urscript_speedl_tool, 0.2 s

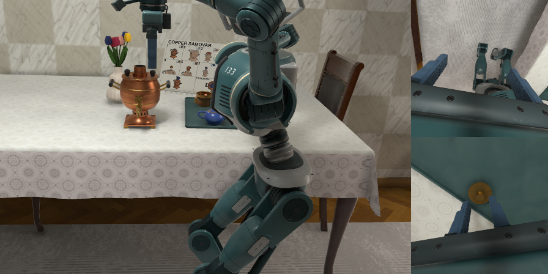R 208 618 2042, 0 100 0, -83 0 56, 34. L -125 235 1122, 0 100 0, -10 0 100, 110. Base. Camera 1466, 2 37 93, 100 -5 0

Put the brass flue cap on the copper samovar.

speedl(in_tool([0.005, -0.001, 0.034, 0.00, 0.00, 0.00]), a=5) # right
rq_move(176) # right
speedl(in_tool([0.000, 0.000, 0.000, 0.00, 0.00, 0.00]), a=5) # left
rq_move(0) # left
set_base([0.000, 0.000, 0.00])
